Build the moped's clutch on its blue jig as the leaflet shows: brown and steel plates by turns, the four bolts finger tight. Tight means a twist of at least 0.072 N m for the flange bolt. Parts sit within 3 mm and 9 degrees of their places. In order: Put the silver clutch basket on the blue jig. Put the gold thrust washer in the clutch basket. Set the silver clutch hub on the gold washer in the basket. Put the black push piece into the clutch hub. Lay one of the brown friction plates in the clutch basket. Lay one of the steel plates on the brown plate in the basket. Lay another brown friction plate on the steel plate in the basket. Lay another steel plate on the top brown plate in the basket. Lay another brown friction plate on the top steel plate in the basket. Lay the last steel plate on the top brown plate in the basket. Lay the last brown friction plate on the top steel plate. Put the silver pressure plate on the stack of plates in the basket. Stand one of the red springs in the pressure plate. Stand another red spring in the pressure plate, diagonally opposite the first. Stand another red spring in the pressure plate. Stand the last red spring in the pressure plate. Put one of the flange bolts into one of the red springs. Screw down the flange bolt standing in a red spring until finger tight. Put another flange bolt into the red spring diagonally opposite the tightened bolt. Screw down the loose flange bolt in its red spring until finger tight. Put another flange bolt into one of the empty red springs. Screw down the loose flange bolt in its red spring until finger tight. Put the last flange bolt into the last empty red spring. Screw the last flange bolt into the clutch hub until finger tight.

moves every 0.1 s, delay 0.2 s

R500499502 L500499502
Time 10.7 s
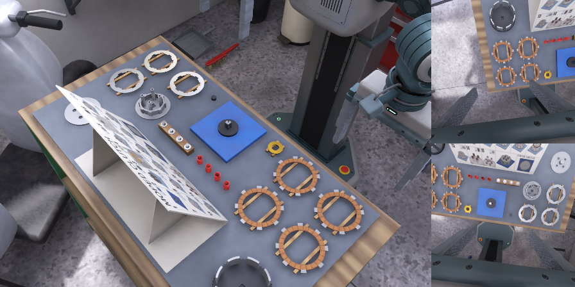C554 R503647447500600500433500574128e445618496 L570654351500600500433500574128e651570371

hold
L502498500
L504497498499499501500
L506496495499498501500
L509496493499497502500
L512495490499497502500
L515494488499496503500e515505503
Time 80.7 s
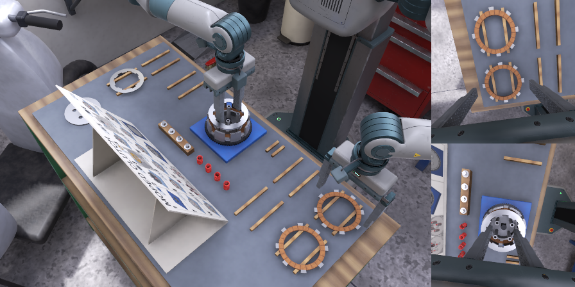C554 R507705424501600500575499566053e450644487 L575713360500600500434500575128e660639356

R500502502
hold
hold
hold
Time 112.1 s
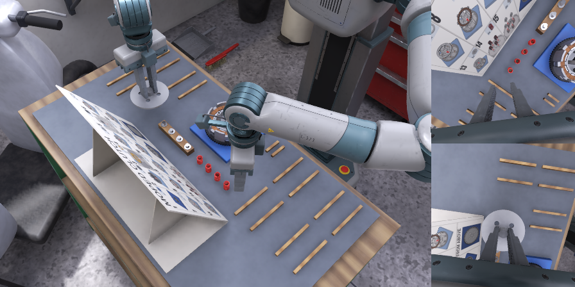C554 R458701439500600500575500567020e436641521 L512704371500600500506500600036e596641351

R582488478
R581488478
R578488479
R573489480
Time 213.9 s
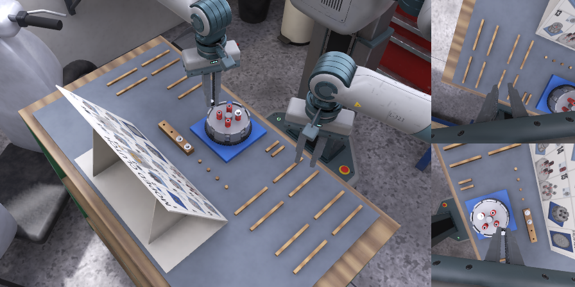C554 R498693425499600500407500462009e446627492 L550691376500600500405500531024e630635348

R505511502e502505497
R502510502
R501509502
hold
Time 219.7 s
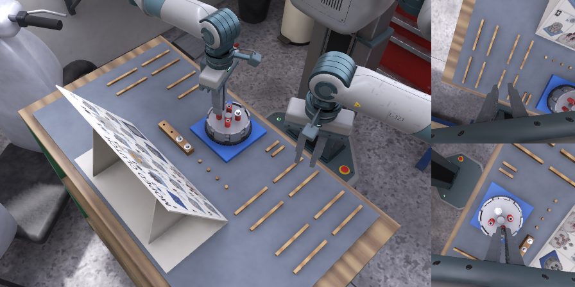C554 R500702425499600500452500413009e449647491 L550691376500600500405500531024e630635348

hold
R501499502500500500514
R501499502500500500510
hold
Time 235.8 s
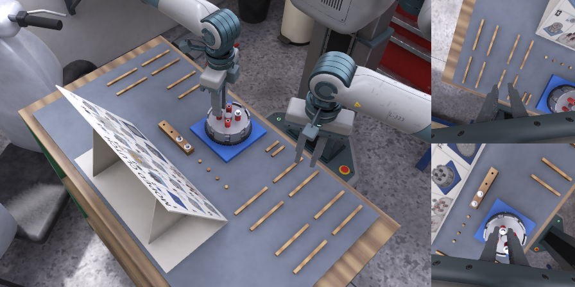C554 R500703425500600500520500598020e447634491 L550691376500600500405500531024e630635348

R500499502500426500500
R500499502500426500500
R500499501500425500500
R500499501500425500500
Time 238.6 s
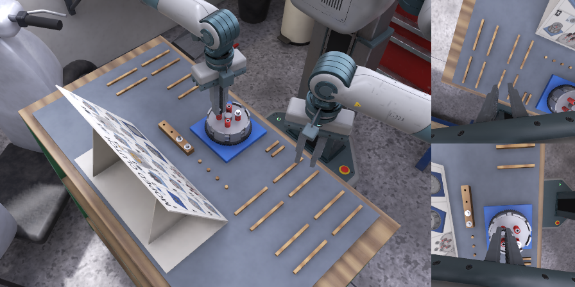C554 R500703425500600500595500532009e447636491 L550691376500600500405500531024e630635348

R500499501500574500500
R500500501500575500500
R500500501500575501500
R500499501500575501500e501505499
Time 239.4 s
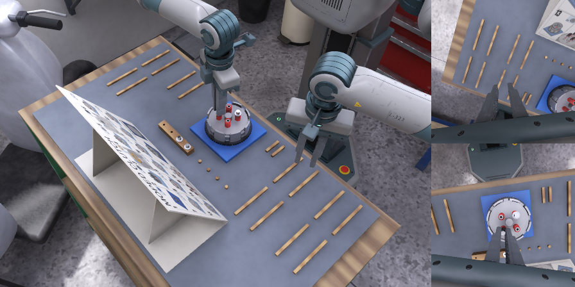C554 R500703425500600500523500403010e447641491 L550691376500600500405500531024e630635348

R500499502500552500500
R500499502
R500499502500512501500
hold
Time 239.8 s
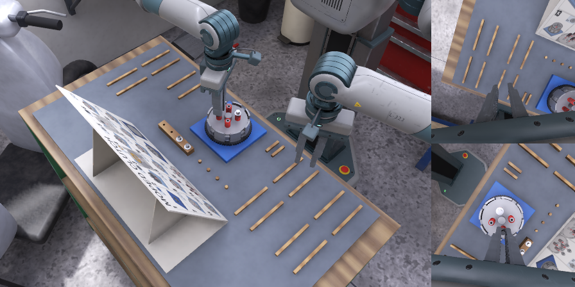C554 R500703425500600500454500411010e448643492 L550691376500600500405500531024e630635348

hold
hold
hold
R500499502500500500514
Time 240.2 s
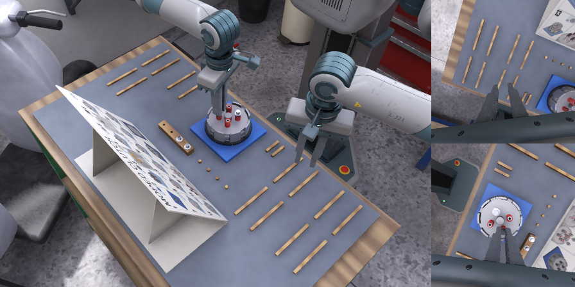C554 R500703425500600500449500414010e448643491 L550691376500600500405500531024e630635348

hold
hold
R500499501
R500499501500487500500
R500499501500465500500
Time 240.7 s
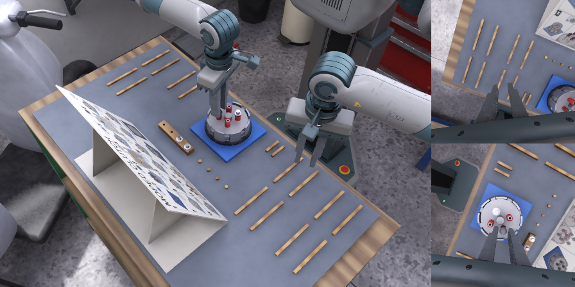C554 R500703425500600500449500414024e448643491 L550691376500600500405500531024e630635348

R501500502500445500500
R500500502500432500500e499490499
R500499502500428500500
R500499501500426500500
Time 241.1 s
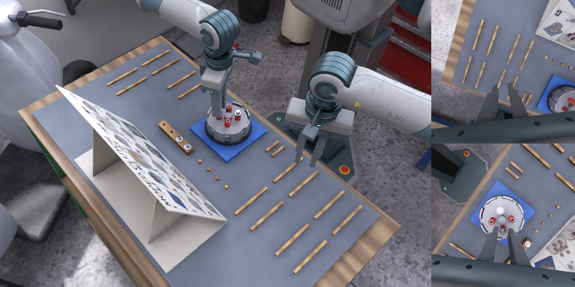C554 R500703425500600500485500401024e448642491 L550691376500600500405500531024e630635348

R500499500499426500500
R500500501500426500500
R500499501500426500500
R500498502500426500500
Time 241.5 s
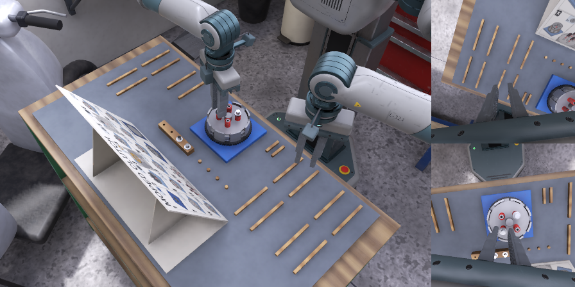C554 R500703425500600500562500422024e447639491 L550691376500600500405500531024e630635348

R500498501500425500500
R500499502500425500500
R500500502500425500500
R501500502500426500500
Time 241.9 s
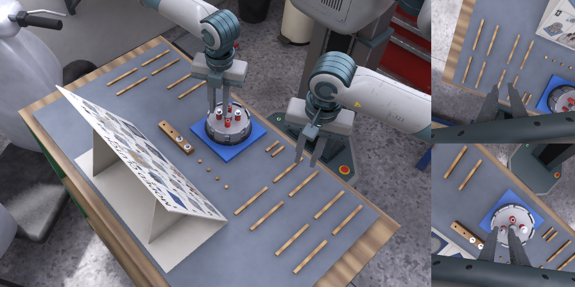C554 R500703425499600500600501493024e447637491 L550691376500600500405500531024e630635348

R501499501500426500500e500492499
R501499501500426500500
R500499501500426500500
R500499502501426500500
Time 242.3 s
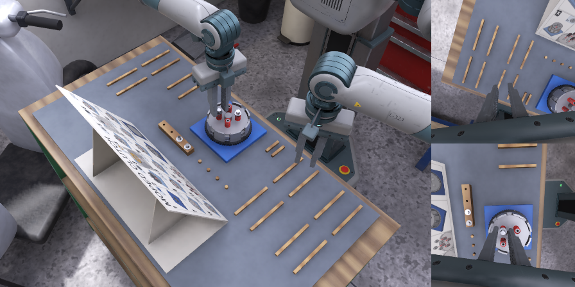C554 R500703425500600500572500569024e447635491 L550691376500600500405500531024e630635348

R500499502501426500500
R500499502501426500500
R501499501500425500500
R501499501500425500500
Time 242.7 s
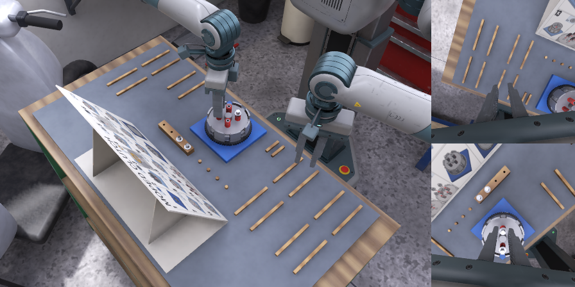C554 R500703425500600500498500600024e447633491 L550691376500600500405500531024e630635348

R500500501500425500500
R500501502500426500500
R500503502500426500500
R500504502500426500500
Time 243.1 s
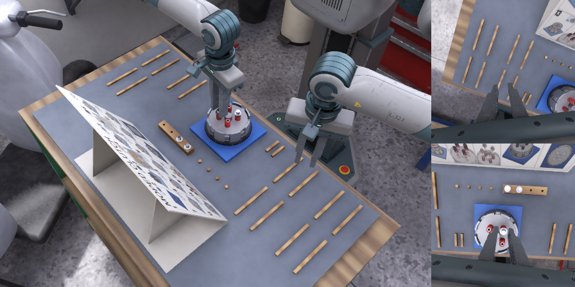C554 R501703425500600500425500566024e447633491 L550691376500600500405500531024e630635348

R500504501500426500500
R500504501500433500500
R500502501500453500500e501495498
R500501501500475501476
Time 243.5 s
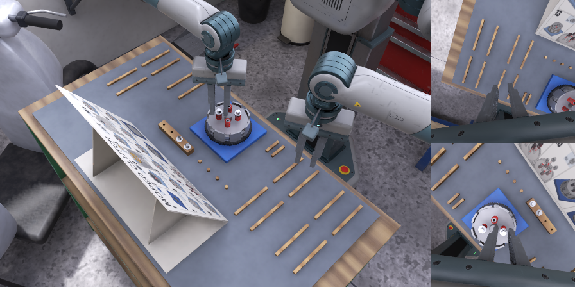C554 R500705425500600500401500489024e447633491 L550691376500600500405500531024e630635348

hold
hold
hold
R500499502500507500500
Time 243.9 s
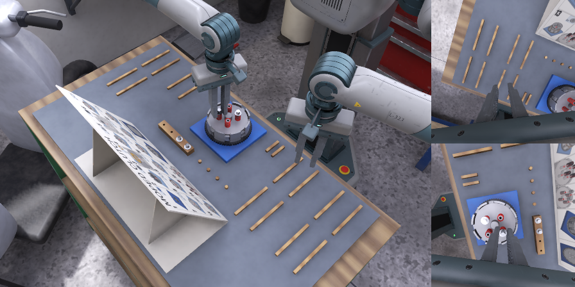C554 R500705425499600500409499460017e447631491 L550691376500600500405500531024e630635348

R500499502500527500500
R500499502500549500500
R500499501500565500500
R501499501500572500500
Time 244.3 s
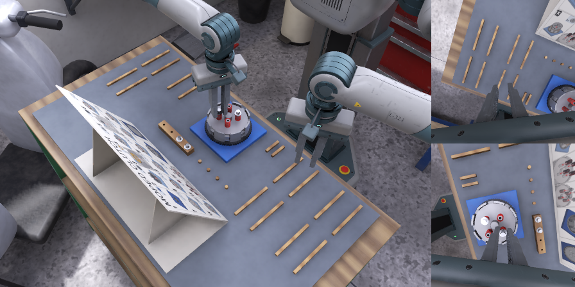C554 R500705425499600500404500474017e447632491 L550691376500600500405500531024e630635348

R501499501500574500500
R501499501499574500500
R501500501499575500500
R501500501499575500500
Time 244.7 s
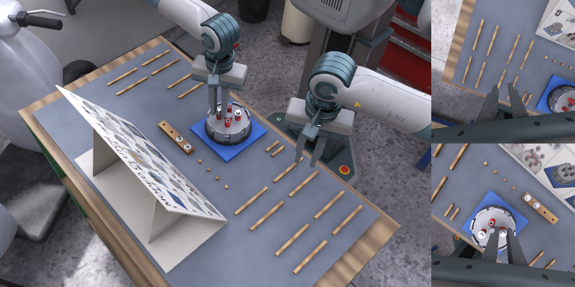C554 R500705425499600501413499550017e447633491 L550691376500600500405500531024e630635348

R500500501499575500500
R500500501499574500500
R500500501499574500500
R500500500499575500500
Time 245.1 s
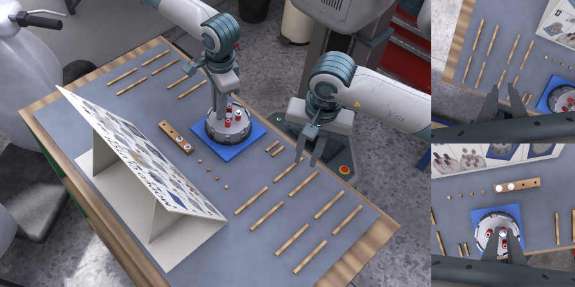C554 R500705425499600500479500598017e447636491 L550691376500600500405500531024e630635348

R500500500499575500500e500507501
R500500500499575500500
R500500500499575500500
R500500500499575500500
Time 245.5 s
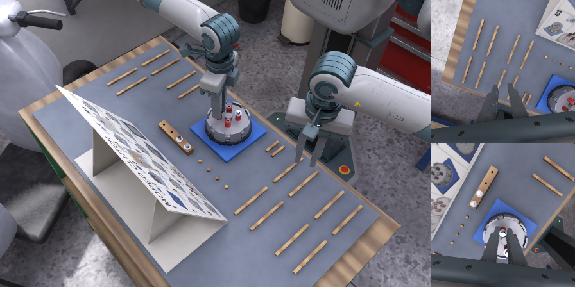C554 R500705425500600501558500582017e447638491 L550691376500600500405500531024e630635348

R500500500499575500500
R500500499499575500500e500506501
R499500499499575501500
R499500499499575501500
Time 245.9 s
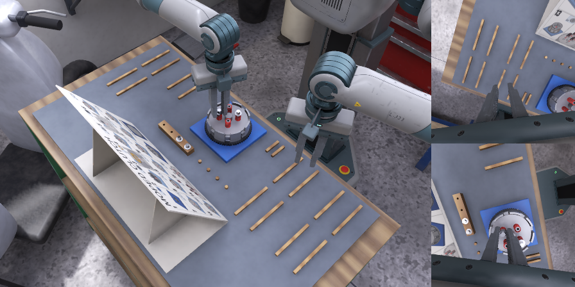C554 R500705425500600501599500512017e448640491 L550691376500600500405500531024e630635348

R499500499499575501500
R499500499499575501500
R499500499499575501500
R499500500499575501500
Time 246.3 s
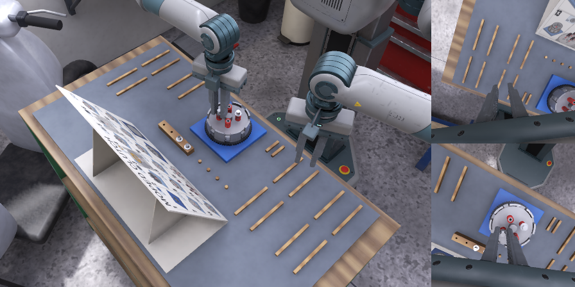C554 R500705425500600501576500435017e448642491 L550691376500600500405500531024e630635348

R499500500499575501500
R499500500499575501500
R499500500499573500500
R499499500499555500500
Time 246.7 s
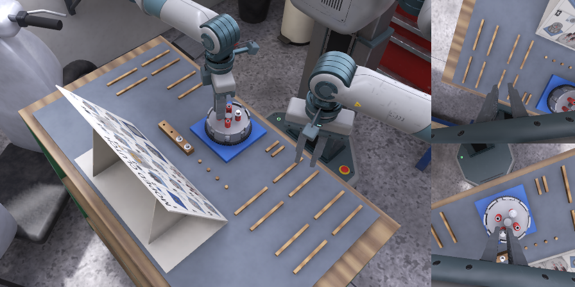C554 R500705425500600501503501400017e448646491 L550691376500600500405500531024e630635348

hold
hold
hold
hold
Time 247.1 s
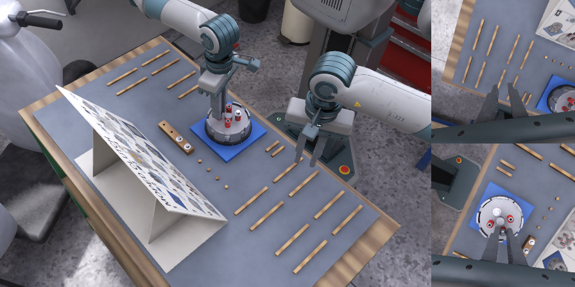C554 R500705425500600500449500414017e449648491 L550691376500600500405500531024e630635348

hold
R500500500499501500514
R500500500499501500505
hold
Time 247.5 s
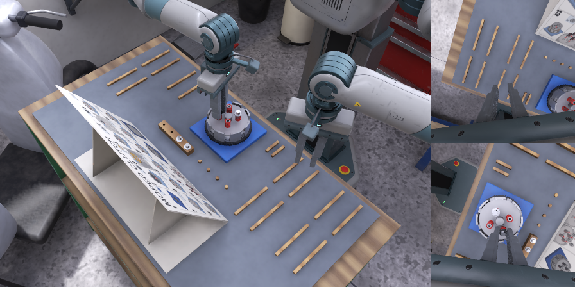C554 R500705425500600500448500415023e449648491 L550691376500600500405500531024e630635348

hold
hold
R500499503
R500494503
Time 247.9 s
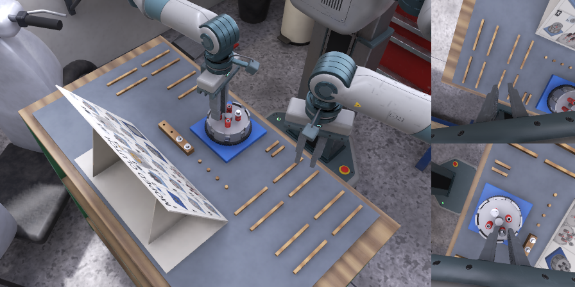C554 R500706425500600500447500415022e449648492 L550691376500600500405500531024e630635348

R500484503
R498472501500497500500
R494465500500490500500
R490467498500477500500e495465500
R488477498500458500500e495462501
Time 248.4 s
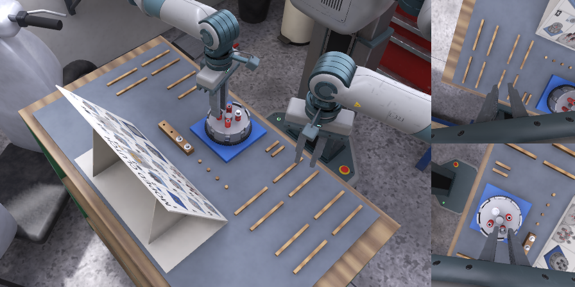C554 R500700425500600500448500414022e448644491 L550691376500600500405500531024e630635348

R488487497500442500504
R488495497500433500500
R488499497500430500500
R488501497500429500500
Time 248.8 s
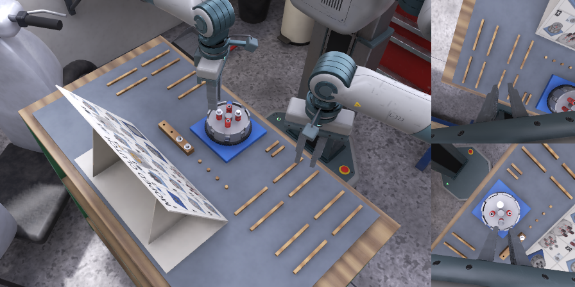C554 R496693424500600500492500400026e446634492 L550691376500600500405500531024e630635348

R487503497500430500500
R486504497500430500500
R485505496499431500500
R485505496499431500500
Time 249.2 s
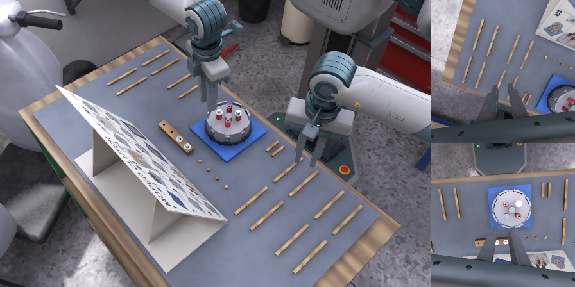C554 R492694422500600500565500424026e446634493 L550691376500600500405500531024e630635348

R486505496499431500500
R486505496500431500500
R486505496500431501500
R486505496500430500500
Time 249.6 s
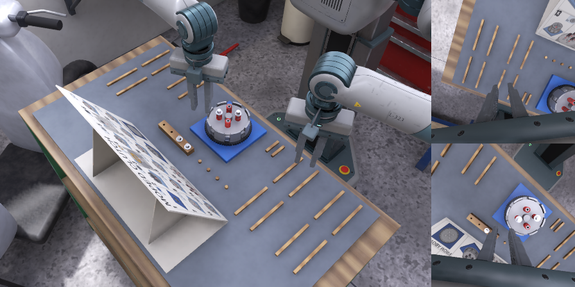C554 R487696420500600500600500491026e445634494 L550691376500600500405500531024e630635348

R485505496500430500500
R485506496500431500500
R485506496500431500500
R485506496500431500500e499497502
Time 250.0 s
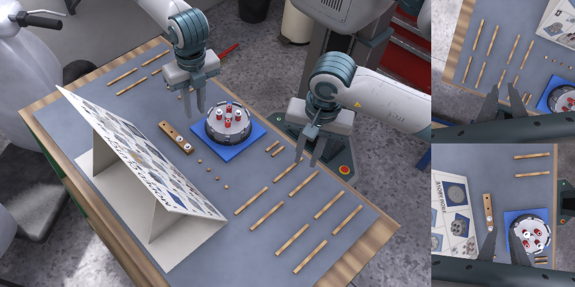C554 R483698419500600500577500563026e445634495 L550691376500600500405500531024e630635348

R485506496500431500500
R486506497499430500500
R487507497500430500500
R488509497500435500500
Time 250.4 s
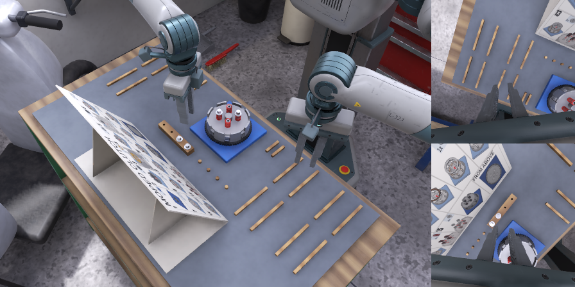C554 R478700417500600501512499599026e445634495 L550691376500600500405500531024e630635348

R490511497500443500500
R492514498500460500500
R494518499500477500500
R496516500
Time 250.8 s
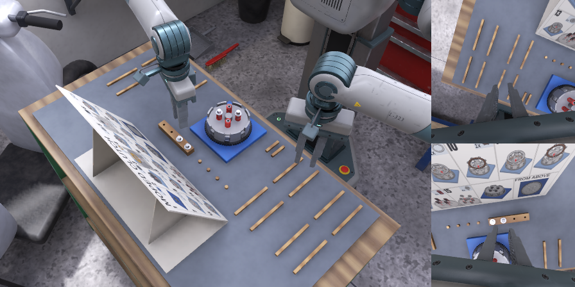C554 R474703415500600501445500583026e445635495 L550691376500600500405500531024e630635348

hold
hold
hold
hold
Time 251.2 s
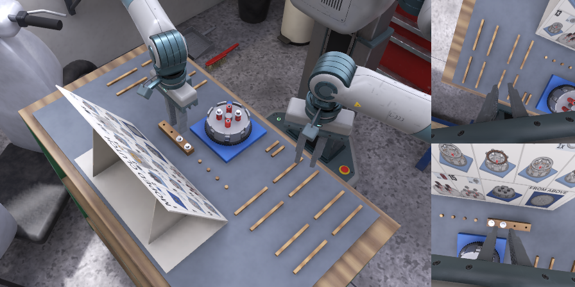C554 R473708415500600501434499575026e445637495 L550691376500600500405500531024e630635348

R500508501
R500516500
R499523500
R499523500
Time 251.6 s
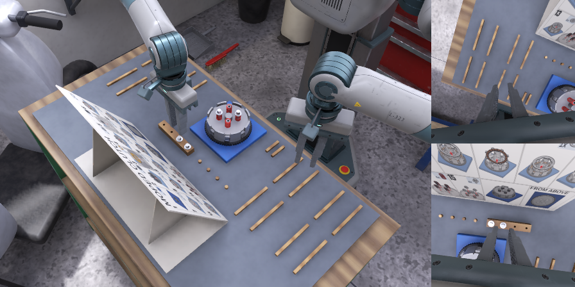C554 R473710415500600501434499575026e445638495 L550691376500600500405500531024e630635348

R499521500
R499518501499500500500
R500512501
R500506501499500500474
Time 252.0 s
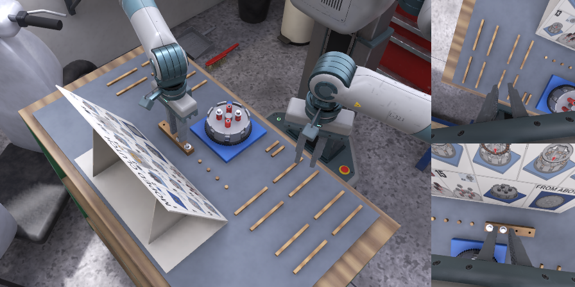C554 R473718414500600501434500575026e446643495 L550691376500600500405500531024e630635348

hold
R500500501
hold
R500498501
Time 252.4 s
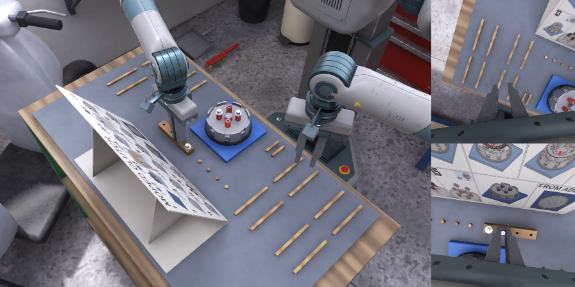C554 R473719414500600500434500575010e446643495 L550691376500600500405500531024e630635348

R500491501
R500482502
R499471502
R500462503500499500500
R505452503500497500500
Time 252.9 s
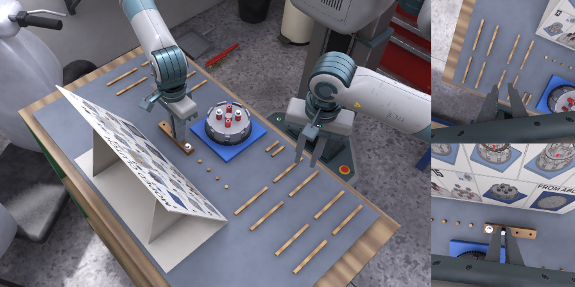C554 R473717414500600500434500575009e445641495 L550691376500600500405500531024e630635348

R512447503500493500500
R520454504501482500500
R527467504501469500500
R532480505501459500500
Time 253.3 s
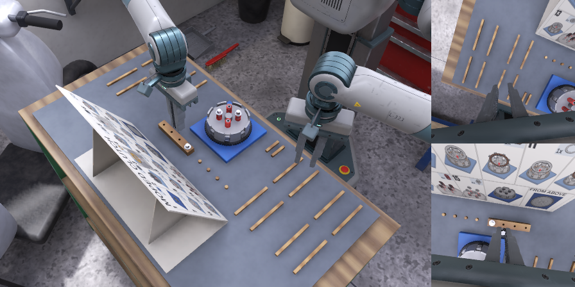C554 R474702415500600500431500572009e445633495 L550691376500600500405500531024e630635348

R535486505500455500500
R539489506500454500500
R541490506500454500500
R542491506500453500500
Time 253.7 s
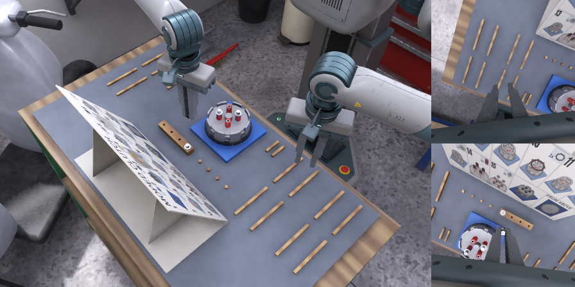C554 R484695416500600500407500536009e446629492 L550691376500600500405500531024e630635348

R542492505500454500500
R538494505500456500500
R534497505500461500500
R526503504500470500500
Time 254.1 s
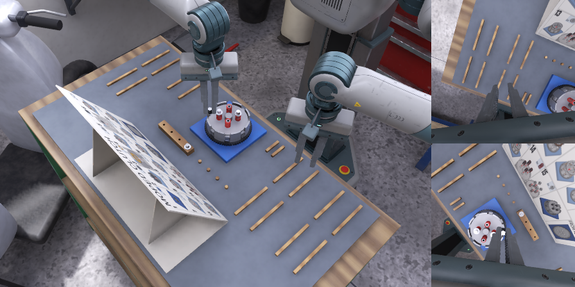C554 R498692417499600500401499485009e450628486 L550691376500600500405500531024e630635348

R518509504500480499500
R510512503
R504512502
R501511501500499500500
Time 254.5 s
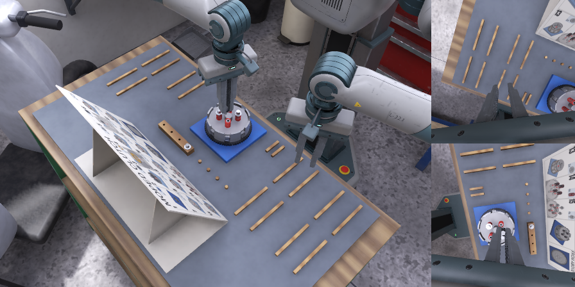C554 R506694418499600500411499454009e451630483 L550691376500600500405500531024e629635348

R500510501
hold
hold
hold
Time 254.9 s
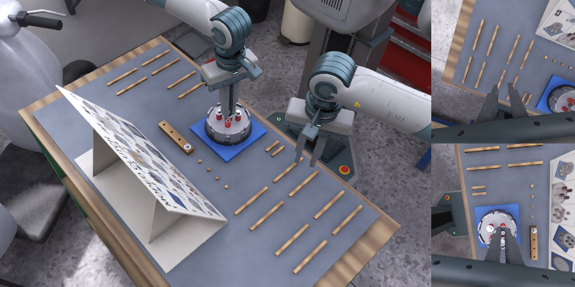C554 R506697418500600500412500452009e452632483 L550691376500600500405500531024e629635348

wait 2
R500500501
R501501500
R500502500
R500504501
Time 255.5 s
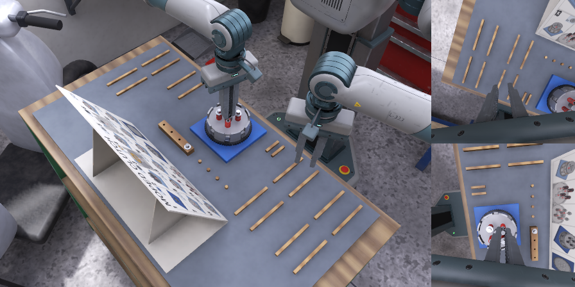C554 R506698418500600500412500452009e452632483 L550691376500600500405500531024e630635348

R500505501
R500506502
R500507501
R500507501
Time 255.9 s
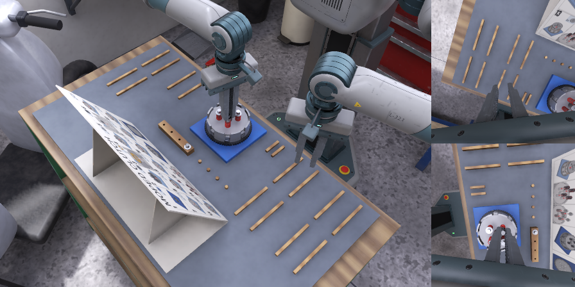C554 R506700418500600500412500452009e452633483 L550691376500600500405500531024e630635348

R500507501
R500506501
R500505501
R500499501
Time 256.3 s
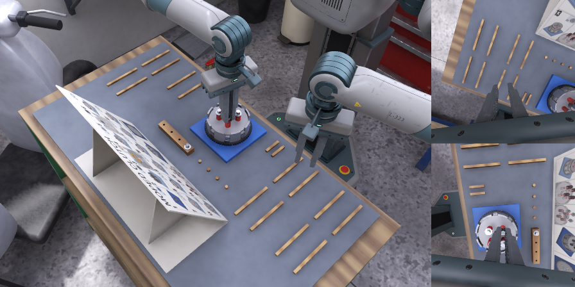C554 R506702418500600500412500452009e452634483 L550691376500600500405500531024e630635348

hold
hold
hold
hold
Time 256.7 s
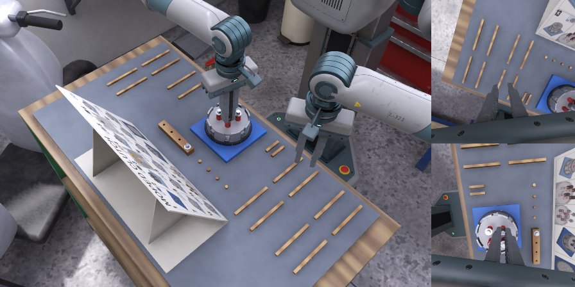C554 R506702418500600500412500452009e452634483 L550691376500600500405500531024e629635348

hold
R500499501499523500500
R500499501499546500500
R499499502499565500500
R499499502500572500500
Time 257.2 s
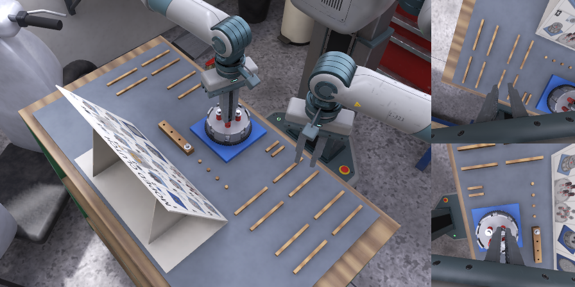C554 R506702418500600500405500470009e452635483 L550691376500600500405500531024e629635348

R499499502500575500500
R499499502500575500500
R500499502500575500500
R500499502500575500500
